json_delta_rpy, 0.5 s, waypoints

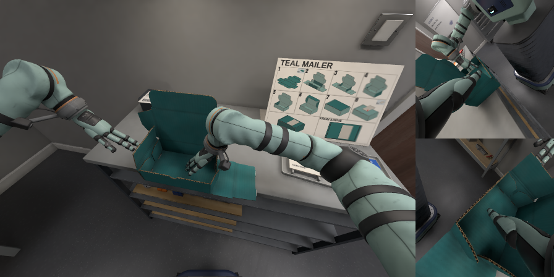R 453 -10 864, -9 -34 -94, 26 90 -35, 25, tips 47 87 62, 23 121 81, 4 129 85. L 484 297 954, 1 10 -99, 13 99 10, 25, tips 46 -88 62, 22 -121 81, 3 -131 84. Base. Head 0 31. Camera 208 1 1270, 70 0 -71, 0 -100 0

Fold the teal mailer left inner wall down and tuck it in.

{"right": {"position": {"x": -0.5, "y": -2.7, "z": -7.9}, "rotation": {"roll": -3.0, "pitch": 1.4, "yaw": 0.0}, "grip": 0.13, "thumb": {"thumb_x": -0.5, "thumb_y": 0.0, "thumb_z": 0.0}, "index": {"index_x": 0.2, "index_y": -0.5, "index_z": -0.5}, "middle": {"middle_x": 1.2, "middle_y": -14.1, "middle_z": 13.2}}, "left": {"position": {"x": 3.1, "y": -13.6, "z": 0.6}, "rotation": {"roll": 0.7, "pitch": 0.2, "yaw": -0.2}, "grip": 0.28, "thumb": {"thumb_x": 0.3, "thumb_y": -0.2, "thumb_z": 0.1}, "index": {"index_x": 0.8, "index_y": -0.3, "index_z": 0.0}, "middle": {"middle_x": 0.2, "middle_y": 2.1, "middle_z": 2.3}}, "base": {"forward": -0.2, "left": 0.0, "turn_left": 0.0}, "head": {"pan": -0.1, "tilt": 0.0}}
